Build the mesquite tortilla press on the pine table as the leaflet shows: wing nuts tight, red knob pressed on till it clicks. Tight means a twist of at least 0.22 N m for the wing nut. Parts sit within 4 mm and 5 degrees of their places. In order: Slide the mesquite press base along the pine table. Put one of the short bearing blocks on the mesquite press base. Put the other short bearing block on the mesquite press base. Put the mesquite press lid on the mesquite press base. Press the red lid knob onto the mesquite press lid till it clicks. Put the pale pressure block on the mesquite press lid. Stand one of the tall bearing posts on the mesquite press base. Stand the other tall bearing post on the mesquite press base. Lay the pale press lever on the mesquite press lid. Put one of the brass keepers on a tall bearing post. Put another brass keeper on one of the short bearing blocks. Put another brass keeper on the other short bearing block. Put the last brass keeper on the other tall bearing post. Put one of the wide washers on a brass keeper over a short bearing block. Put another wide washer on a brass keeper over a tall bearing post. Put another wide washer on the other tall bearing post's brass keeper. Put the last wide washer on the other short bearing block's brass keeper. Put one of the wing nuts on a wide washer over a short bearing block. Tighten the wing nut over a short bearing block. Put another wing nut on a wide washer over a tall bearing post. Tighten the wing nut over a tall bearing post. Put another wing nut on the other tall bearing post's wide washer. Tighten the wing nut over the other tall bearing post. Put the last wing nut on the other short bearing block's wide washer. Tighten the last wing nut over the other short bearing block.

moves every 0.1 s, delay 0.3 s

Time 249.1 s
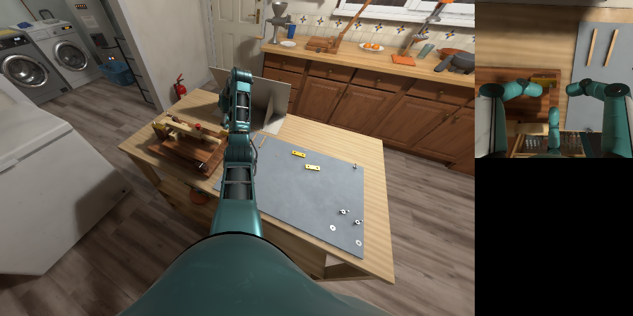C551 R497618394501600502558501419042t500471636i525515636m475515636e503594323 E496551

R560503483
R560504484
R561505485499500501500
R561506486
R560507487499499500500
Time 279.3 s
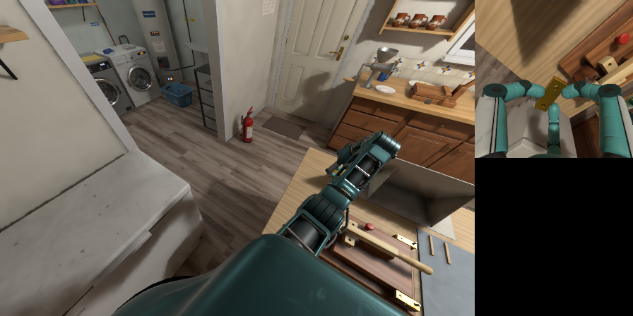C548 R605633345500600500470500405028t500475636i519511636m483510636e553597287 E444548

Ri498500499m501497498
Ri498500499m501497499
Ri498500499m501497499
Ri498500499m501497499
Ri498500499m501497499
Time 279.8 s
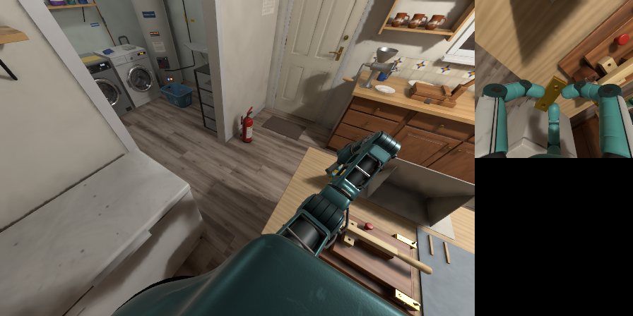C548 R605634345500600500470500405028t500475636i519511636m483510636e552598288 E444548

Ri498500499m501497499
Ri498500499m501497499
R497500492500502500500i498500499m501497499
R494501479500505500500i498500499m501497499
R489504464500509500500i498500499m501497499
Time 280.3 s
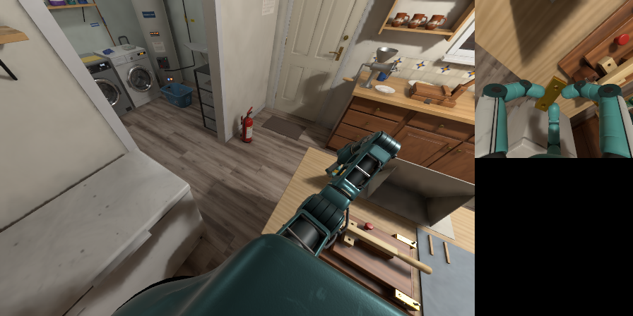C548 R605634345500600500470500405028t500475636i519511636m483510636e552598288 E444548

R485507453500512500500i498500499m501497498
R482513449500513500500i498500499m501497498
R481520451500513501500i498500499m501497498
R484527461499510501500i498500499m501497499
R489530476499507501500i498500499m501497499
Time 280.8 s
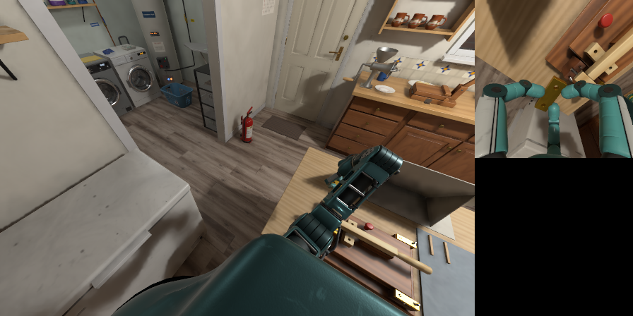C548 R600636330500600501457501410028t500475636i519511636m483510636e549611281 E444548

R495523489i498500499m501497499
R498512496i498500499m501497499
R500503499499500500500i498500499m501497499
Ri498500499m501497499
Ri498500499m501497499
